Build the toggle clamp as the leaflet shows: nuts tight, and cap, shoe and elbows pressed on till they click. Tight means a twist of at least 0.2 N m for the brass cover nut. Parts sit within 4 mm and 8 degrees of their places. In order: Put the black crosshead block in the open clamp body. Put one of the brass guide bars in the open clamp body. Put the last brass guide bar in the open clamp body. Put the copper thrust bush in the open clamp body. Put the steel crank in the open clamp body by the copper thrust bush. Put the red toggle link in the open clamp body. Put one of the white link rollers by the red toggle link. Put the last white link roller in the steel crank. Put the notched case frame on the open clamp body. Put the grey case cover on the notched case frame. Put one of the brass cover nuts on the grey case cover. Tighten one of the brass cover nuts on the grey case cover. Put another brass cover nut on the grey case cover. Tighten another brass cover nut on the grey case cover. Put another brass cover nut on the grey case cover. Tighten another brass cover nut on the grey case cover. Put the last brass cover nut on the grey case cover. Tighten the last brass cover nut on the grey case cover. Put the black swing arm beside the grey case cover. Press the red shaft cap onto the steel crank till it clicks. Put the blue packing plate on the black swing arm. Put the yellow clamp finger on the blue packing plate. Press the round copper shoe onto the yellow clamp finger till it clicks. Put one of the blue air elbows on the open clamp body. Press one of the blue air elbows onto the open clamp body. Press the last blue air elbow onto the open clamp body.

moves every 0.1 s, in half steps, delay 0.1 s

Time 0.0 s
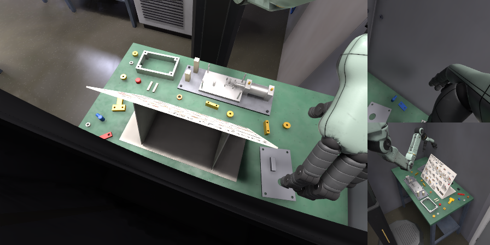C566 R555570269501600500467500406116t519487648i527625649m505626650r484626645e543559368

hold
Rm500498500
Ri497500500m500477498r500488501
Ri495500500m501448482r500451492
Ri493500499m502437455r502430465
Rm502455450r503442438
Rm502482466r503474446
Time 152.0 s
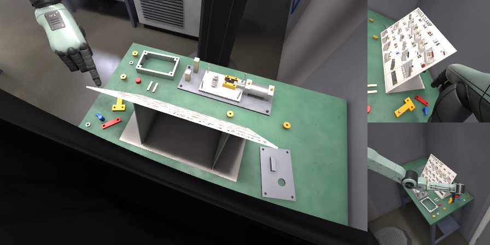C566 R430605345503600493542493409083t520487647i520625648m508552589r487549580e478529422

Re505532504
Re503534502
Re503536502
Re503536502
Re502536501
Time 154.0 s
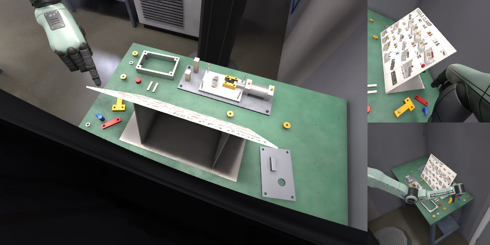C566 R430605345503600493542493409083t520487647i520625648m508552589r487549580e478568422

Re492526494
Re492526494
Re492526494
Re492526494
Re492526494
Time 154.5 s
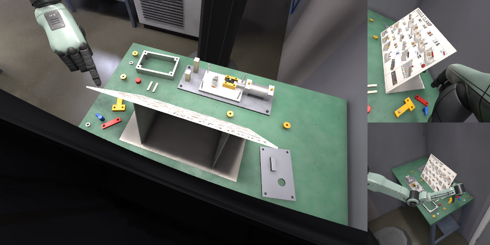C566 R430605345503600493542493409083t520487647i520625648m508552589r487549580e476576421

Re492526494
Re490524493
Re490522493
Re490522493
Re490522493
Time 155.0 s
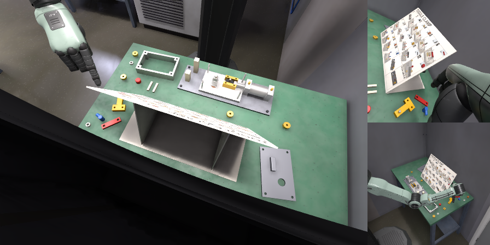C566 R430605345503600493542493409083t520487647i520625648m508552589r487549580e474584420

Re490522493
Re490522493
Re490522493
Re490520493
Re490520493
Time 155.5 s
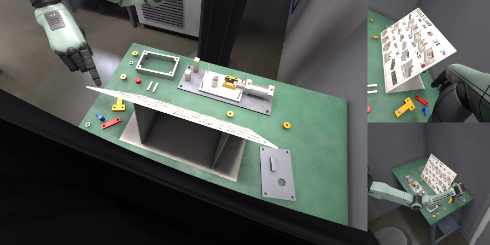C566 R430605345503600493542493409083t520487647i520625648m508552589r487549580e472590418

Re492518494
Re494514495
Re494512495
R500502500e495510496
Re495510496
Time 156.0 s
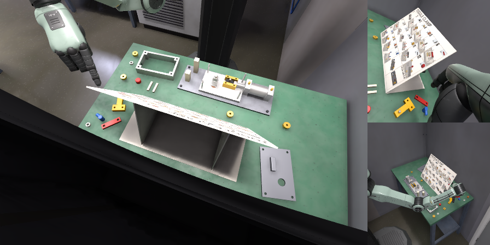C566 R430605345503600493542493409083t520487647i520625648m508552589r487549580e469595416

Re495510496
hold
Re497506498
hold
R502502501e500506497
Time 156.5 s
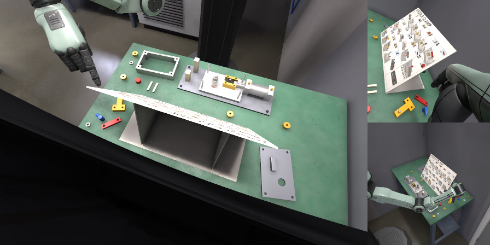C566 R429605345503600493542493409083t520487647i520625648m508552589r487549580e468597415

Re500504497
hold
hold
hold
R501506496t500506501i500499500
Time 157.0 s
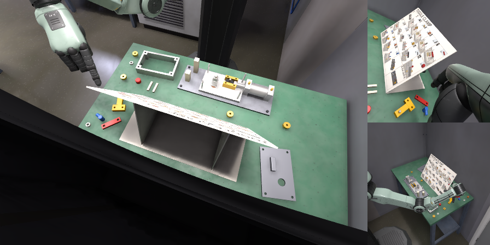C566 R430605345503600493542493409083t520487647i520625648m508552589r487549580e468598415

R500510493t500509501i500496501
R501518486502500501500t499511501i499493501
R500524480t499511500i499491501
R500528477t500511500i500490500
R500530477502498501500t500511500i500490500
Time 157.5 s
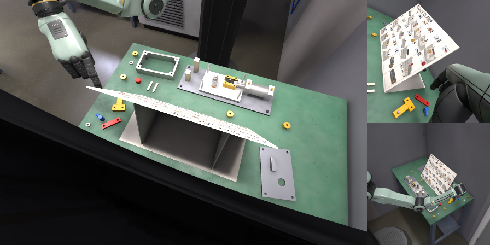C566 R430609341503600494542494409063t519501649i519615650m508552589r487549580e469598414

R499530474t500509498i500490500
R499530474t500510492i500490498
R501530476502500501500t501511484i500490492
R502530477t502509483i501490487
R501530476t502507489i502491484
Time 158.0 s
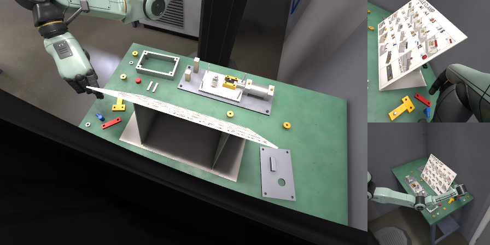C566 R429618334503600496543495410036t520520637i520597644m508552589r487549580e471597411

R501530476t501507495i502491489
R501528476t501506499i502491495
R501528476500498503500t500506499i501491499
R502524477t500505500i501494500
R505518476t500498499i501496499r500500499
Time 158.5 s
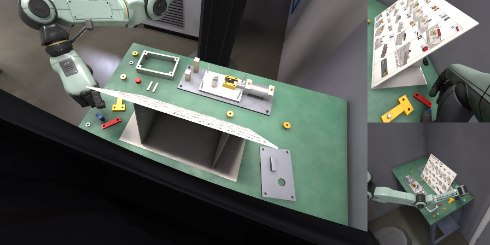C566 R430626328502600497544496410019t522530629i523582631m508552589r487549580e472595408

R506516475500500500500t500503498i501492497m500500497r500500497
R506516475t500499500i499500500m500501500r500499500
R506514475t500503501i499502501m500500501r500500501
R506514475499498502500
R508514476i500501500
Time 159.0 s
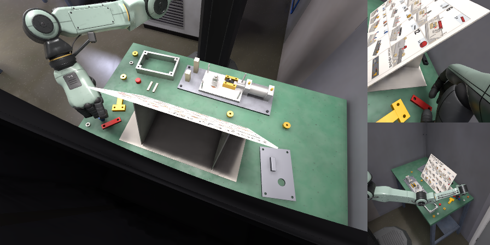C566 R431631321502600497544497410016t522532629i523579630m508552589r487548580e473591404

R506514475
R505514476502500501500
R504514481502498501500
R502514487
R502514491
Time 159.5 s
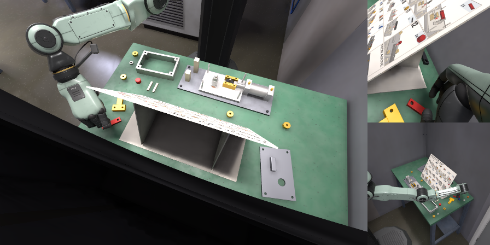C566 R433635315502600498546498411015t522533629i523580630m508552589r487549580e474585400

R502514494
R501514496
R500512497
hold
R500502500
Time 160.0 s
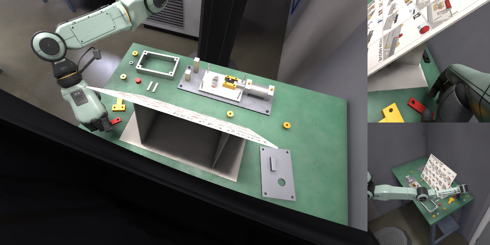C566 R433639313502600498546498411015t522533629i523580630m508552589r487549580e474583400

hold
hold
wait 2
R500506500
R500512500
R500514500
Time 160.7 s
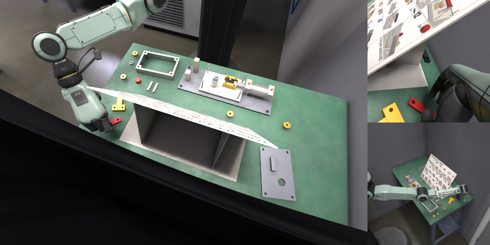C566 R433639313502600498545498411015t522533629i523580630m508552589r487549580e474583400

R500516500
R501518498
R501518498
R502516501
R500512500
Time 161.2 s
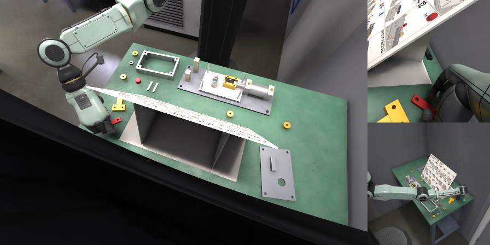C566 R433644313502600498545498411015t522533629i523580630m508552589r487549580e474582399

R500510500
R500506500
R500506500
hold
hold
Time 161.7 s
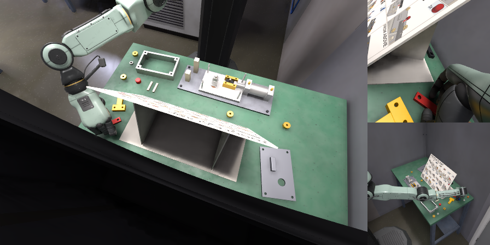C566 R433647313502600498546498411015t522533629i523580630m508552589r487549580e474582399

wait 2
Rt500503499i500497500
Rt500505499i500495500
Rt500504500
Rt500503500i500495500
Ri500495500
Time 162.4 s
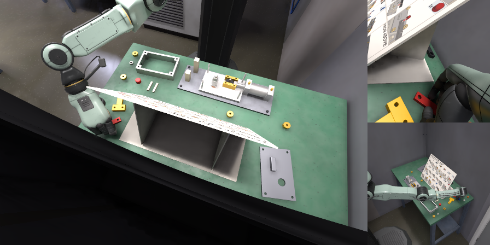C566 R433647313502600498545498411008t522537629i524575630m508552589r487549580e474582399

Rt500497500i501495500
Ri500498500
Rt500501499i500499499m500500499r500500499
Rt501505499i501497498m500500497r500500497
Rt501506498i501496498m500500496r500500496
Ri501496498m500500496
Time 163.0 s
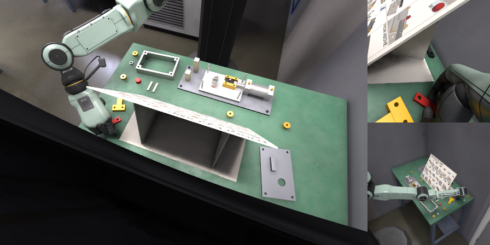C566 R433647313502600498545498411007t522536628i524571630m508552589r487549579e474582399

R500500500t500505499i500496499m500500496r500500497
Rm500500496r500500497
Ri500495498m500500496r500500497
Ri501494498m500500496r500501497
R500500500m500500496r500501497
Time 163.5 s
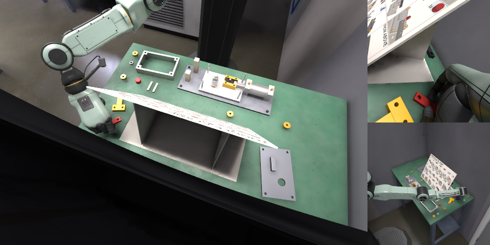C566 R433647313502600498545497411004t522538628i524570631m508552582r487549574e474581399

R500496500
R500490500m500501497r500501497
R500484500
R502480501
R500478500i501495497m500501499r500501499
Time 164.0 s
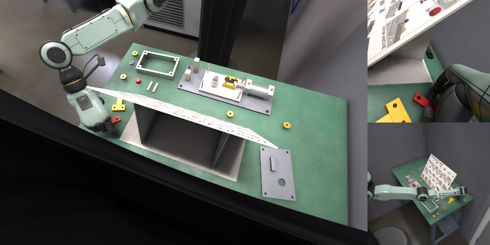C566 R433645313502600498545498411005t522538629i524570631m508553576r487550569e474582399

R500476500
R500474500
R500482503
hold
R500498500
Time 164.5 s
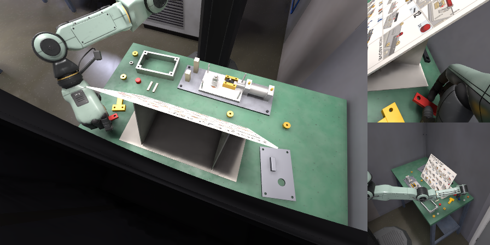C566 R433639313501600498545498411005t522538629i524570631m508554575r487551568e474583400

hold
hold
R500496503
R497490508
R494484515
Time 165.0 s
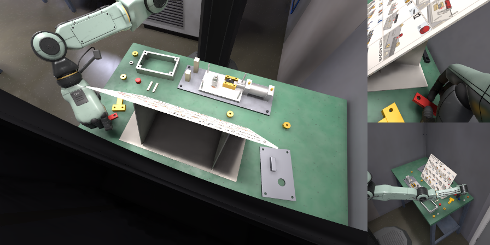C566 R433638314502600498546498411005t522538629i524570631m508554575r487551568e474584400

R492476521
R491470526500502500500
R488468529
R491466536
R495466544500500497500
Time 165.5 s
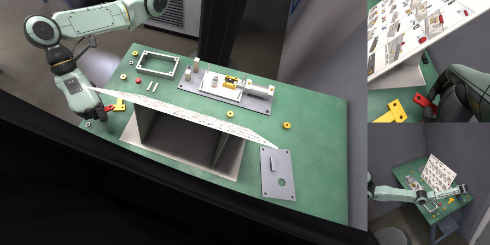C566 R430631320501600498545497411005t522538629i524570631m508554575r487551568e473589403

R499466549
R501466556
R504466558498500499500
R503468560
R504470555
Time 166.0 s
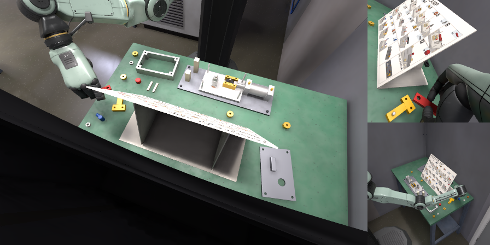C566 R430622334501600496544496410005t522538629i524570631m508554575r487551568e472599411

R503474550
R503480537500498497500
R502488521
R500496510
hold
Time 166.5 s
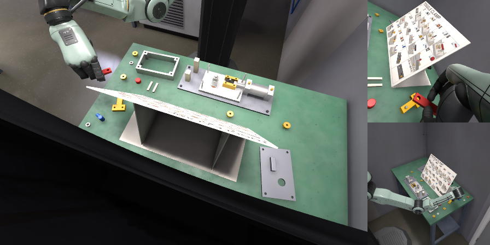C566 R431616345502600495545494411005t522538629i524570631m508554575r487551568e471603416

hold
hold
hold
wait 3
Re503494502
hold
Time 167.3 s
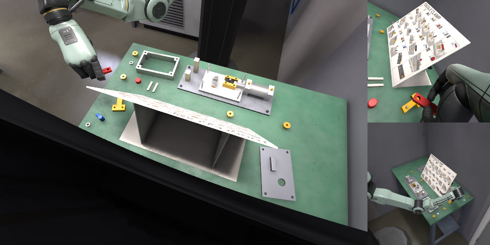C566 R431616345503600495545494411005t522538629i524570631m508554575r487551568e471603416

Re505492504
Re505490504
Re505488504
R502502501e506488505
Re506486505
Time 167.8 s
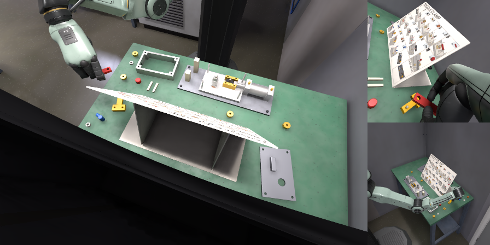C566 R431616345503600495545494411005t522538629i524570631m508554575r487551568e472600417

Re506484505
Re506484505
Re506482505
Re508480506
Re508478506
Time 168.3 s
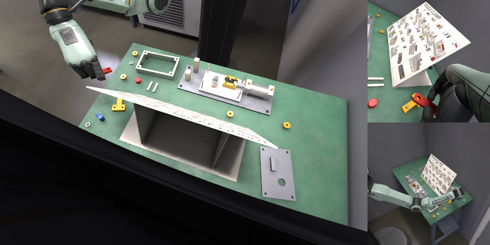C566 R431616345503600495545494411005t522538629i524570631m508554575r487551568e474596418

Re508476506
Re508476506
R500500500e508474506
Re508474506
Re508474506
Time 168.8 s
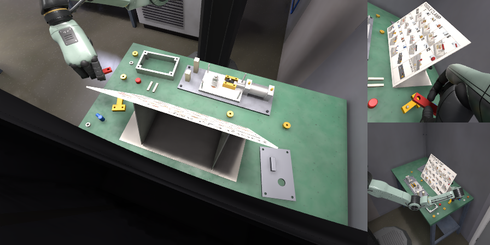C566 R431616345503600495545494411005t522538629i524570631m508554575r487551568e476589420

Re508474506
Re506472505
Re506472505
Re506472505
Re506470505
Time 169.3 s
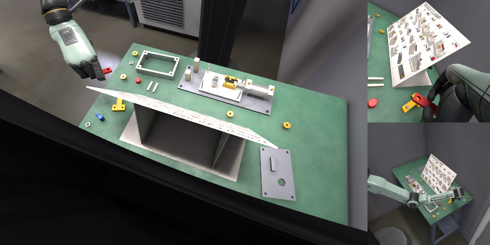C566 R431616345503600495545494411005t522538629i524570631m508554575r487551568e478581421

Re506468505
Re505466504
Re505466504
Re505466504
Re505466504
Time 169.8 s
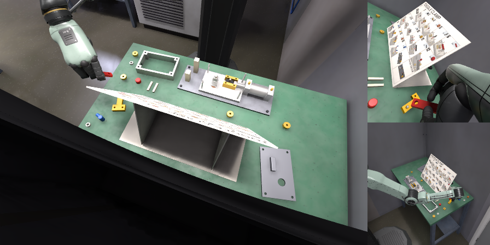C566 R431616345503600495545494411005t522538629i524569631m508554575r487551568e479572423

Re503464502
Re503464502
Re502464501
Re502464501
Re500462500
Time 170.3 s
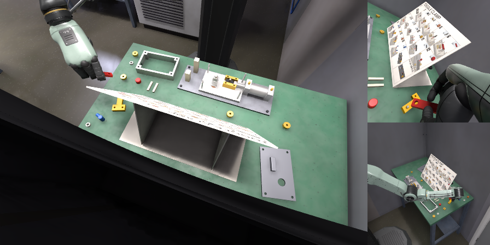C566 R431616345503600495545494411005t522538629i524569631m508554575r487551568e480562423

R500496500t501506497e500460500
Re498458499
Re498456499
Re497462498
Re497468498
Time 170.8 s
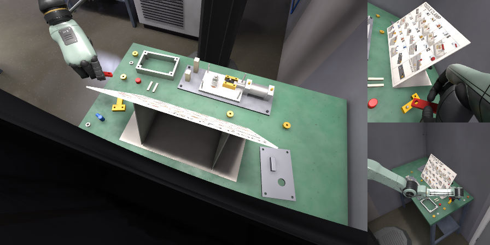C566 R431616345503600495545494411005t522538629i524570631m508554575r487551568e480550423

Re498472499
Re497474498
Re497478498
Re497480498
hold
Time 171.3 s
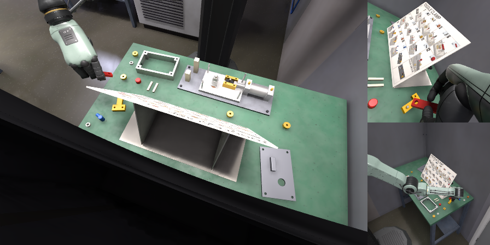C566 R431616346503600495545494411005t522538629i524570631m508554575r487551568e479541422

Re498486499
hold
R500496500
hold
hold
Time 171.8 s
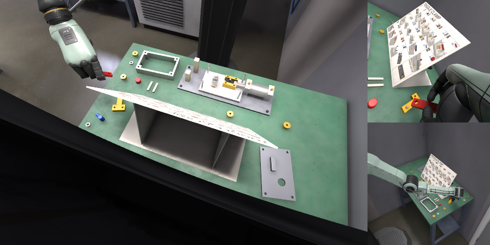C566 R431616346503600495545494411005t522538629i524570631m508554575r487551568e478539422

hold
R500494500e498488499
R500480500e498474499
R500464500e498462499
R500456500e500458500
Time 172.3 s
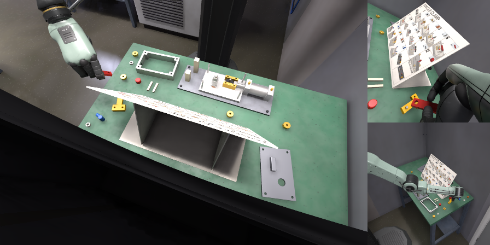C566 R431615346503600495545494411005t522538629i524570631m508554575r487551568e478536422

R500456500e500458500
R500464500e500462500
R500482500e500478500
Re500494500
hold
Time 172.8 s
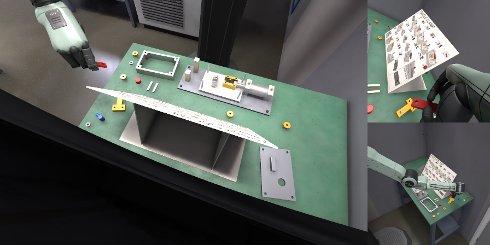C566 R431604345503600495545494411005t522538629i524570631m508554575r487551568e478526421

hold
R502498501
hold
R509500502502498501500
R520502503502492501500
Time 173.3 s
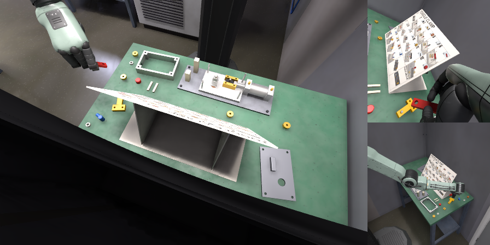C566 R431604346503600495545494411005t522538629i524570631m508554575r487551568e478527422

R542504507502484501500
R562506511503478502500
R576508515505474504500
R585510513505470504500
R588510516506470502500
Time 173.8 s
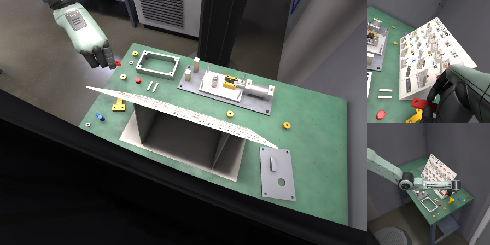C566 R444606348501600498559498419005t522538629i524570631m508554575r487551568e487536424

R585510516506470502500
R585510516506470502500
R587510517506468502500
R585510516506468502500
R584510515506470502500
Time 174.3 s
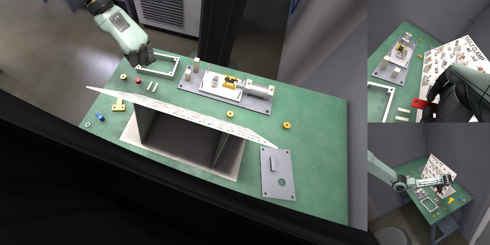C566 R467609353497600502580504440005t522538629i524570631m508554575r487551568e502547427

R582510511505468504500
R578510509502466504500
R575510506503466502500
R571512505503466502500
R570510503500466503500
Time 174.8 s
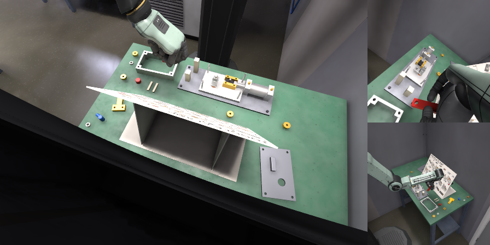C566 R489611356491600504594510468005t522538629i524570631m508554575r487551568e514552428

R572510504499466504500
R572510504501466506500t500506497i501496499
R572510504502466504500
R569512504502466504500
R568512503502466504500t500507497i501494497
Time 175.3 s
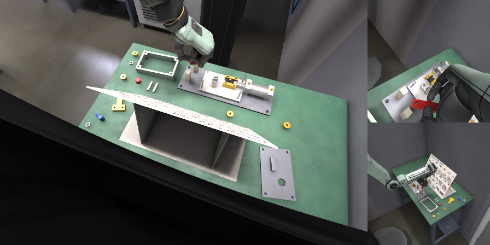C566 R509614356485599501599515501005t522539628i525570632m508554575r487551568e524555428

R563510499500466503500
R556512499500466500500
R546512499501466498500
R538512499501466498500
R534510498501466498500
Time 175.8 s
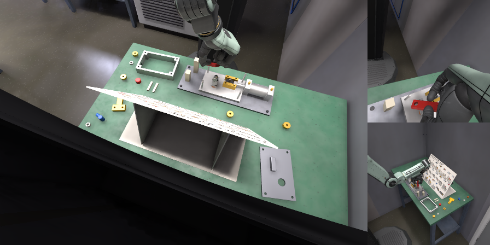C566 R525618356483599496593517533004t522539628i525570632m508554575r487551568e531555426

R532510497501466498500
R534512498502466497500
R533514500502464497500
R528512499502466497500
R526512499502466497500
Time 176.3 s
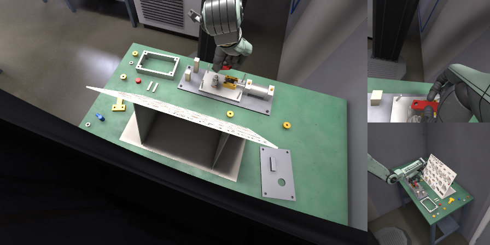C566 R534622355487599493576515563004t522539628i525570632m508554575r487551568e535553421

R517514500504466495500
R508516499508468493500
R503518500509470494500t501506498i501493497
R501518498509470494500
R498518499509474494500
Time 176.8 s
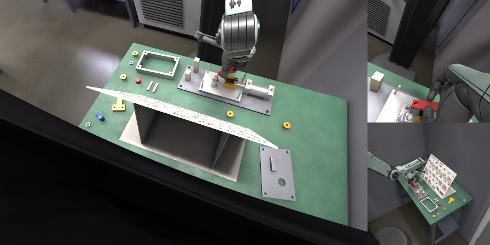C566 R539626355494600494556508583004t522539628i525570632m508554575r487551568e538548413

R497516500508480496500
R497516500505486496500
R497514500504492498500
R497510500
R498506499503498500500
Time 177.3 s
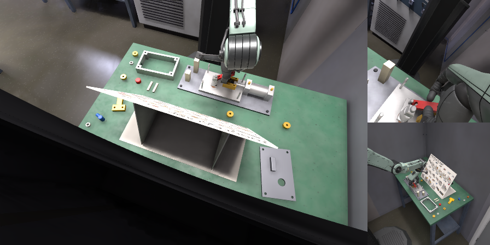C566 R539631355499600501538500593005t522539629i525570632m508554575r487551568e538541403

R498502499
R500500500
hold
hold
hold
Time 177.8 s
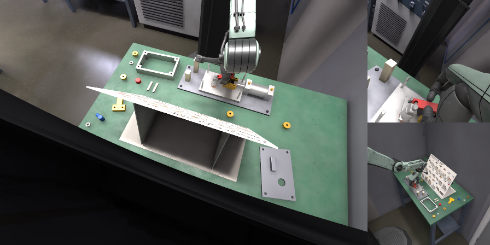C566 R538632355499600503537498593005t522539629i525570632m508554575r487551568e538539401

R500498500500500503500
R501496498501500506500
R504492498503500510500
R503488500505498514500
R503488500507494518500
